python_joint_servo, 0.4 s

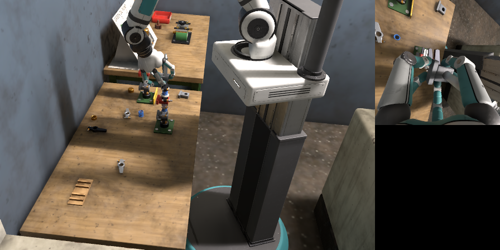R joints 22 31 125 -27 49 -122, 331 -201 247, -46 -18 -87, -51 86 9, 45, tips 0 -33 146, 25 -7 147, 21 29 146, -13 18 146, -29 -8 145. Torso joints 852. Base. Camera 618 1004 937, -26 -76 -60, -96 28 6
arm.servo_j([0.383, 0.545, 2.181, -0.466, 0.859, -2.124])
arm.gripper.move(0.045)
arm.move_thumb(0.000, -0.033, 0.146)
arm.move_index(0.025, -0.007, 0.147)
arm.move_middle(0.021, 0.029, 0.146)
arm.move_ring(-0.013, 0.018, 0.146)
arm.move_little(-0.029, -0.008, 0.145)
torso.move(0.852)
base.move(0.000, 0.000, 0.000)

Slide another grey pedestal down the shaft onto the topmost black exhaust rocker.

arm.servo_j([0.383, 0.561, 2.177, -0.472, 0.844, -2.115])
arm.gripper.move(0.046)
arm.move_thumb(0.000, -0.032, 0.146)
arm.move_index(0.025, -0.008, 0.147)
arm.move_middle(0.022, 0.029, 0.146)
arm.move_ring(-0.014, 0.019, 0.145)
arm.move_little(-0.030, -0.008, 0.145)
